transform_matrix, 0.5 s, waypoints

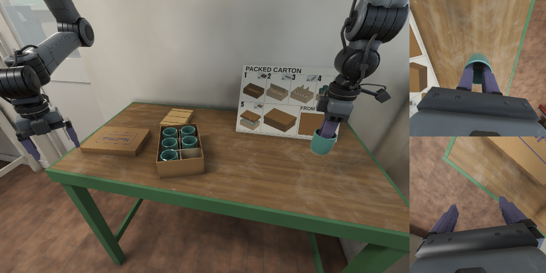R 227 -199 133, 0 0 -100, -73 69 0, 94. L 55 598 163, -1 0 -100, 98 -22 -1, 24. Base. Camera 578 353 484, -80 -18 -57, -21 98 -2
right matrix: -0.686 -0.727 -0.001 0.227 -0.727 0.686 -0.004 -0.199 0.004 -0.002 -1.000 0.133; gripper: 0.094
left matrix: 0.221 0.975 -0.007 0.055 0.975 -0.221 0.000 0.598 -0.001 -0.006 -1.000 0.163; gripper: 0.024
base: 0.000 0.000 0.000

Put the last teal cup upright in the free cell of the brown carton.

right matrix: -0.686 -0.727 -0.001 0.227 -0.727 0.686 -0.003 -0.199 0.003 -0.002 -1.000 0.133
left matrix: 0.020 1.000 -0.003 0.068 1.000 -0.020 -0.005 0.476 -0.005 -0.003 -1.000 0.163; gripper: 0.031
